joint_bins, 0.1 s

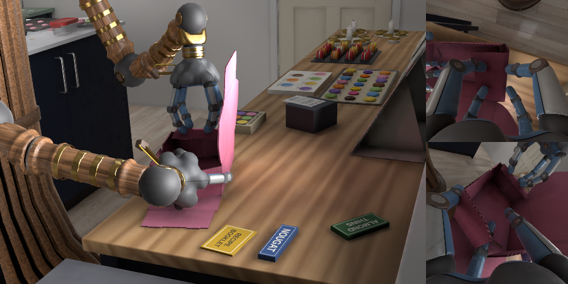R joints 44 33 -57 60 97 -96 -12, 634 -131 840, -23 91 -33, 97 25 0, 171, tips 0 -99 179, 32 6 190, 0 92 182, -20 2 187. L joints 36 19 -59 115 26 -115 6, 569 72 898, 8 -16 -98, -86 49 -15, 64, tips 0 39 176, 45 0 179, 0 -45 178, -45 0 179. Torso joints 417. Base. Camera 1237 -1340 1411, -38 86 -34, 92 39 -5

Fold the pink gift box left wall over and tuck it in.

128 128 128 128 128 128 128 204 128 128 128 128 128 128 128 128 128 128 128 128 128 128 128 128 128 128 128 113 128 129 128 128 128 128 128 128 128 128 128 128 128 128 128 128
